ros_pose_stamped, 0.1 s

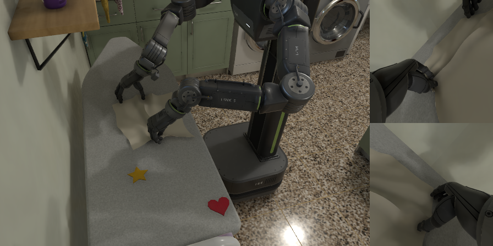R 617 156 891, 1 0 -100, 100 -9 1, 69, tips 12 -2 104, 17 80 105, 4 79 105, -11 79 102, -23 79 90. L 561 374 891, 1 0 -100, -100 9 -1, 0, tips 17 -40 103, 18 -51 105, 4 -34 103, -11 -40 103, -23 -41 92. Camera 656 1025 1563, -20 -70 -69, -96 28 -1
right_pose: {position: {x: 0.6168, y: 0.1561, z: 0.8912}, orientation: {x: 0.738, y: 0.674, z: 0.003, w: 0.002}}
right_gripper: {position: 0.0689}
right_thumb: {thumb_x: 0.0123, thumb_y: -0.0022, thumb_z: 0.1043}
right_index: {index_x: 0.0175, index_y: 0.0798, index_z: 0.1051}
right_middle: {middle_x: 0.0036, middle_y: 0.0787, middle_z: 0.1050}
right_ring: {ring_x: -0.0106, ring_y: 0.0786, ring_z: 0.1021}
right_little: {little_x: -0.0231, little_y: 0.0785, little_z: 0.0904}
left_pose: {position: {x: 0.5608, y: 0.3743, z: 0.8911}, orientation: {x: -0.674, y: 0.739, z: -0.005, w: 0.004}}
left_gripper: {position: 0.0000}
left_thumb: {thumb_x: 0.0165, thumb_y: -0.0396, thumb_z: 0.1032}
left_index: {index_x: 0.0181, index_y: -0.0509, index_z: 0.1046}
left_middle: {middle_x: 0.0040, middle_y: -0.0340, middle_z: 0.1026}
left_ring: {ring_x: -0.0105, ring_y: -0.0397, ring_z: 0.1026}
left_little: {little_x: -0.0228, little_y: -0.0413, little_z: 0.0920}

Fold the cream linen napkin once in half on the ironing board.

right_pose: {position: {x: 0.6171, y: 0.1568, z: 0.8931}, orientation: {x: 0.739, y: 0.674, z: 0.003, w: 0.002}}
right_gripper: {position: 0.0584}
right_thumb: {thumb_x: 0.0123, thumb_y: 0.0048, thumb_z: 0.1043}
right_index: {index_x: 0.0175, index_y: 0.0728, index_z: 0.1051}
right_middle: {middle_x: 0.0036, middle_y: 0.0737, middle_z: 0.1050}
right_ring: {ring_x: -0.0106, ring_y: 0.0737, ring_z: 0.1021}
right_little: {little_x: -0.0231, little_y: 0.0736, little_z: 0.0914}
left_pose: {position: {x: 0.5612, y: 0.3745, z: 0.8896}, orientation: {x: -0.674, y: 0.739, z: -0.005, w: 0.004}}
left_thumb: {thumb_x: 0.0202, thumb_y: -0.0753, thumb_z: 0.0762}
left_index: {index_x: 0.0165, index_y: -0.0293, index_z: 0.0945}
left_middle: {middle_x: 0.0046, middle_y: -0.0268, middle_z: 0.0975}
left_ring: {ring_x: -0.0105, ring_y: -0.0396, ring_z: 0.1026}
left_little: {little_x: -0.0228, little_y: -0.0419, little_z: 0.0920}
